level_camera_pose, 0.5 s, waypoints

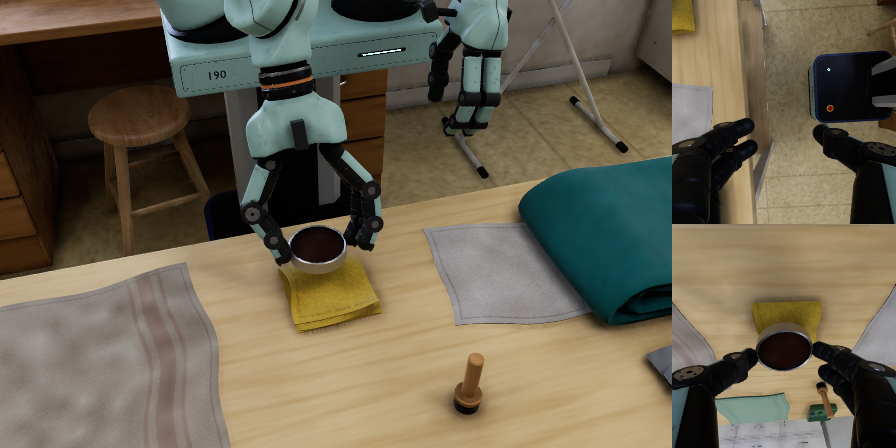R -26 547 577, 16 91 -39, 97 -8 21, 71, tips 0 -44 177, 15 44 179, -15 56 178. L 166 527 844, -18 98 -5, -27 0 96, 71, tips 0 48 177, 15 -46 178, -15 -46 178. Camera 630, 0 67 74, 100 0 0
R494637394516591461597492521071t500500500i500500500m500500500 L542632461482598495473500596071t500500500i500500500m500500500

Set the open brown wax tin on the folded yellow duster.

R492647394516591461597492521056t500506499i499492499 L541632461482598495473500596072
